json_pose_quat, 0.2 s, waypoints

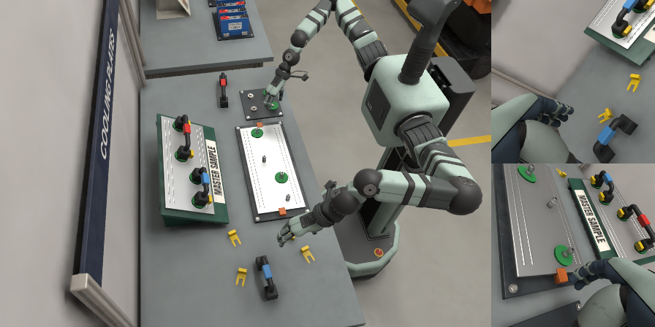R 422 -267 94, 0 1 -100, 81 58 0, 63, tips 13 2 105, 20 77 105, 6 77 105, -9 34 55. L 514 411 243, 0 0 -100, -100 0 0, 81, tips 13 10 103, 18 -89 104, 3 -89 105, -11 -90 102. Base. Camera 739 852 1199, -10 -59 -80, -99 17 0
{"right": {"position": [0.422, -0.267, 0.094], "rotation": [0.002, -0.456, -0.890, -0.002], "gripper": 0.063, "thumb": [0.013, 0.002, 0.105], "index": [0.020, 0.077, 0.105], "middle": [0.006, 0.077, 0.105], "ring": [-0.009, 0.034, 0.055]}, "left": {"position": [0.514, 0.411, 0.243], "rotation": [0.001, 0.707, -0.707, 0.000], "gripper": 0.081, "thumb": [0.013, 0.010, 0.103], "index": [0.018, -0.089, 0.104], "middle": [0.003, -0.089, 0.105], "ring": [-0.011, -0.090, 0.102]}, "base": [0.000, 0.000, 0.000]}

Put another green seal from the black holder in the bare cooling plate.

{"right": {"position": [0.418, -0.312, 0.088], "rotation": [0.002, -0.456, -0.890, 0.001], "thumb": [0.013, 0.001, 0.105]}}
